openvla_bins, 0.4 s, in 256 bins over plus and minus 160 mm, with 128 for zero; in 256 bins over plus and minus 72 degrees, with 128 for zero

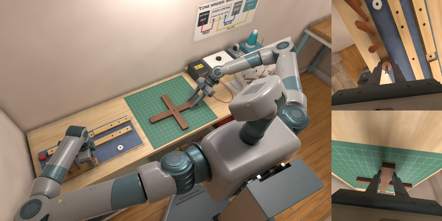R 152 -42 1392, -59 69 41, 47 71 -53, 39. L -370 254 1125, -2 60 80, -25 -78 58, 34. Base. Camera 1101, 3 -60 -80

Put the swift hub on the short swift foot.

128 128 128 128 128 128 66 129 116 114 128 128 128 54 128 128 128
